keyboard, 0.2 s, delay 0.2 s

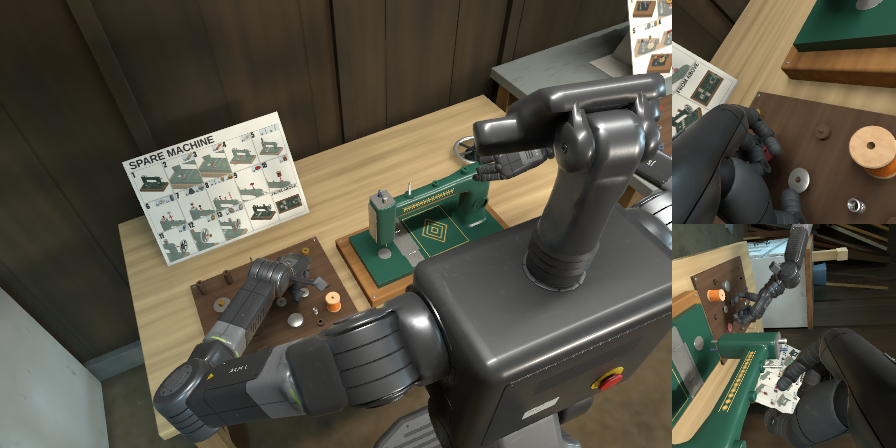R 259 755 793, -54 68 50, -78 -18 -60, 10, tips 15 29 124, 15 64 125, 6 43 75, -10 40 66, -22 39 59. L -164 1001 686, 1 100 3, -23 3 -97, 22, tips 17 -21 107, 17 -72 108, 6 -43 74, -10 -40 66, -21 -39 59. Base. Camera 1036, -6 75 66, 100 8 0

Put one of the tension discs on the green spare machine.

L> f1 w1 x1
